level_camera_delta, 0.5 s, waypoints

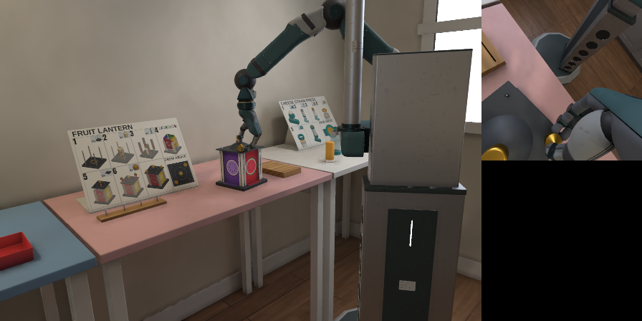R -2 262 1314, -47 80 38, 62 60 -50, 16, tips 16 31 124, 22 62 126, 4 63 125. Base. Camera 437, -1 24 97, 100 4 0

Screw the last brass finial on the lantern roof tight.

R494500496500616500484t500506498i499494498m500499499 B500500500
